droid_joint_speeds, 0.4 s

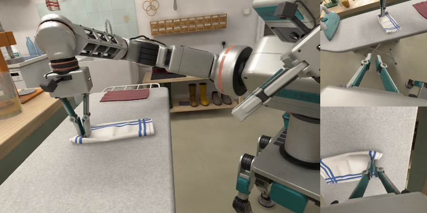R joints -26 142 84 55 -130 135 -85, 785 -420 897, 0 1 -100, 80 -60 0, 8. L joints 156 27 -74 119 -119 85 4, 600 -39 992, 49 -54 -69, -86 -41 -29, 17. Torso joints 46. Camera 958 119 1176, -61 -69 -40, -72 69 -10

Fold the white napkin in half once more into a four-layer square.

[-0.01, 0.03, -0.02, -0.08, 0.01, -0.01, -0.05, 0.88, 0.00, 0.00, 0.00, 0.00, 0.00, 0.00, 0.00, 0.88, 0.001]
